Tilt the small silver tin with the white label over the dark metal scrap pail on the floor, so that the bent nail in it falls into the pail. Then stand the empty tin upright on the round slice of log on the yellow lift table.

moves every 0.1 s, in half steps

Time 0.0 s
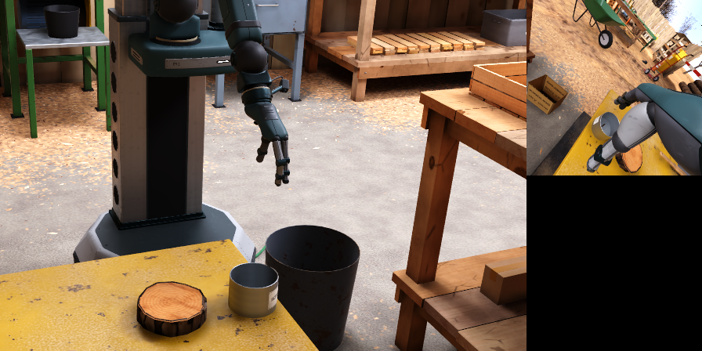C524 R514656617500600500540500409096t515488623i521606624m504606625e473542700

hold
Rt500499499i500502499
Rt500492497i500509496m500505498
Rt499485492i500516491m500513492
Rt500480487i500522484m500519487
Rt500483487i500518486m500518486
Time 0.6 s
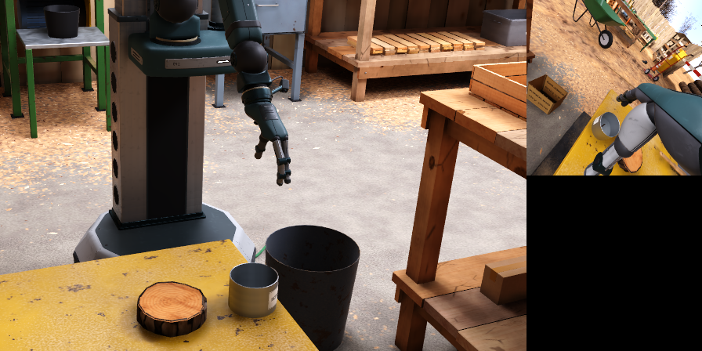C524 R514656617500600500540500409096t515475617i521618618m504617619e473542700

Rt498489490i500512489m500513489
Rt500495494i500506494m500507494
hold
hold
R498506493500504497500
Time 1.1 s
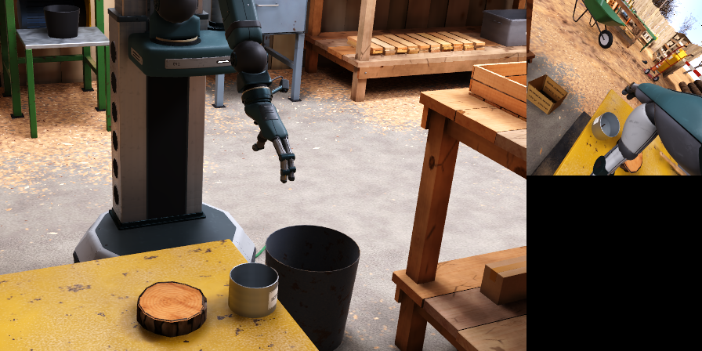C524 R514656617500600500540500408096t515464606i521630607m504630608e473542700

R495514483498510493500
R493524474496516489500
R487534464497520485500
R485540458495524481500
R486542453493526479500
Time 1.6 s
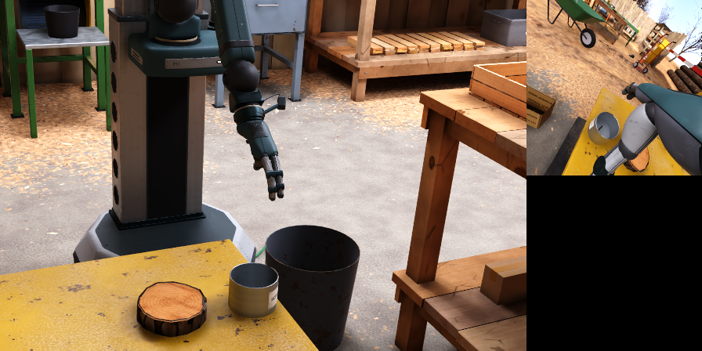C524 R512664608513599496522493403096t515464606i521630607m504630608e473549694

R486542453493524479500
R485542452493524479500
R485544452493524477500
R485546452493524477500
R483546451493524477500
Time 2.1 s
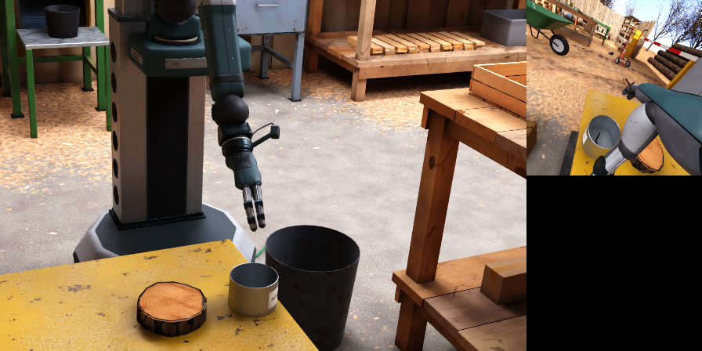C524 R509676594531594485497485401096t515464606i521630607m504630608e472563685

R485544452493524477500
R485542455493522477500
R485540458492520478500
R489534466494516482500
R492524475497510488500
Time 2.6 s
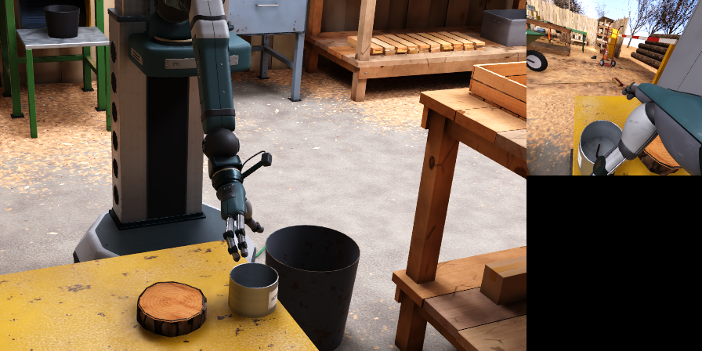C524 R506686583545585474477483404096t515464606i521630607m504630608e470579679

R493512487498506493500
hold
R498500499
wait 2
R500504500
R500510500e500510500
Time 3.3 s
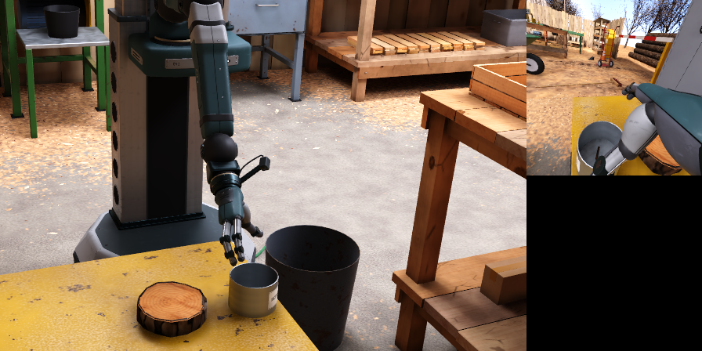C524 R506687582547584473475483405096t515464606i521630607m504630608e470582678

R500512500
hold
R500500500
hold
hold
hold
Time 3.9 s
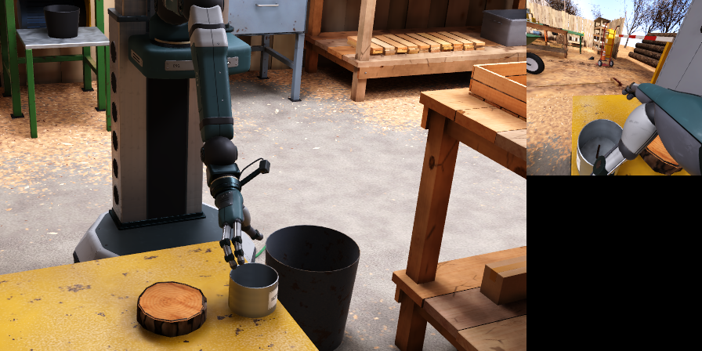C524 R506689582547584473475483405096t515464606i521630607m504630608e470584678

R506522499t500504505i500494505m500495505
R510546500500498500500
R512562502t500504504i500494505m500495504
R507566501t500504503i500495504m500495504
R504556501498500499500
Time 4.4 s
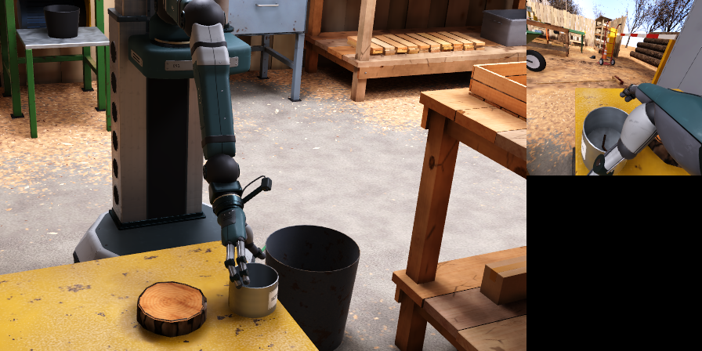C524 R508701582547584473476483404096t515468611i521624613m504625613e471595677

R502538501t500503502
R500518500t500500499i500498501m500499500
Rt500504502i500495502m500497500
Rt500501501i500499500m500499500
Rt500503502i500498501m500498501
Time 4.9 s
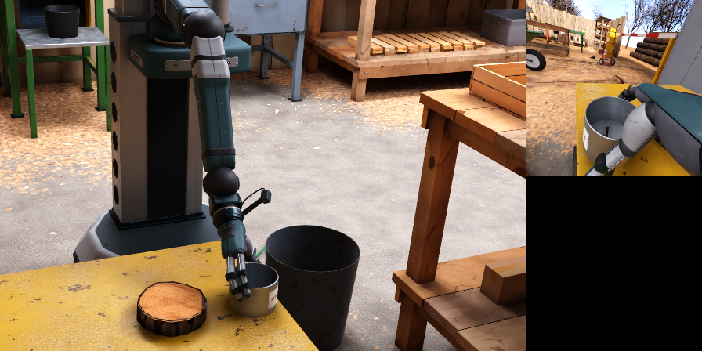C524 R508706582547584473476483405096t515472613i521618615m504621615e472600677

Rt500498500i500499502m500498503
Rt500502501m500497503
Rt500504503i500497503m500496504
Rt500505503i500495504m500495504
Rt500504503i500494504m500495504
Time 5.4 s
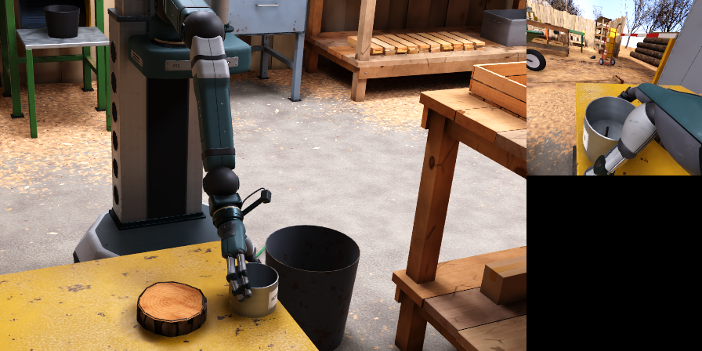C524 R508706582547584473476483405096t515476616i521616618m504617620e472600677

Rt500503502i500493504m500494504
Rt500503501i500496502m500494503
R500502500t500504502m500494503
Rm500494502
Rt500503502m500495502
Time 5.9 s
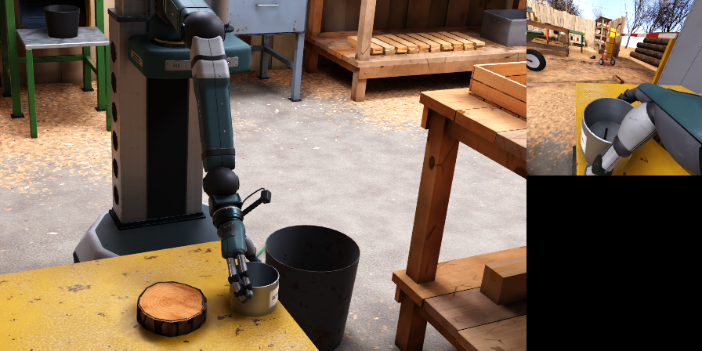C524 R508706582547584473476482405096t515480619i521611622m504608625e472600677

Rt500506503m500495501
Rt500506503m500495500
Rm500496500
Rt500499500m500495500
Rt500500499i500498501m500499500
Rt500511503i500491503m500497500
